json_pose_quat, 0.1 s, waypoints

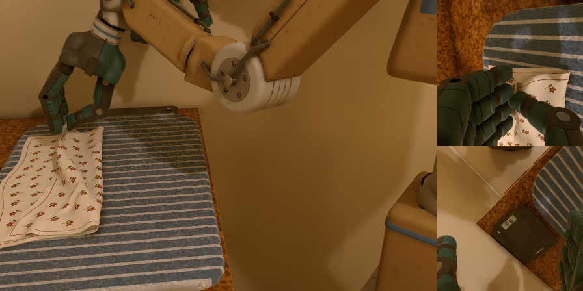R 646 4 266, 0 0 -100, 0 100 0, 156, tips 0 -96 181, 43 93 184, 14 93 184, -14 93 184, -43 93 184. L 676 310 142, 36 38 -85, -58 -62 -53, 0, tips 0 13 180, 43 -7 184, 14 -7 184, -14 -7 184, -43 -7 184. Camera -94 785 515, 56 -69 -46, -78 -62 -1
{"right": {"position": [0.646, 0.004, 0.266], "rotation": [0.001, -0.001, -1.000, 0.001], "gripper": 0.156, "thumb": [0.000, -0.096, 0.181], "index": [0.043, 0.093, 0.184], "middle": [0.014, 0.093, 0.184], "ring": [-0.014, 0.093, 0.184], "little": [-0.043, 0.093, 0.184]}, "left": {"position": [0.676, 0.310, 0.142], "rotation": [0.254, -0.894, 0.355, -0.102], "gripper": 0.000, "thumb": [0.000, 0.013, 0.180], "index": [0.043, -0.007, 0.184], "middle": [0.014, -0.007, 0.184], "ring": [-0.014, -0.007, 0.184], "little": [-0.043, -0.007, 0.184]}}

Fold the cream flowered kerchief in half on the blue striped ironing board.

{"right": {"position": [0.646, 0.005, 0.266], "rotation": [0.001, 0.000, -1.000, 0.001]}, "left": {"position": [0.686, 0.323, 0.120], "rotation": [0.214, -0.881, 0.409, -0.102], "thumb": [0.000, -0.011, 0.168], "index": [0.043, 0.004, 0.178], "middle": [0.014, 0.004, 0.178], "ring": [-0.014, 0.004, 0.178], "little": [-0.043, 0.004, 0.178]}}
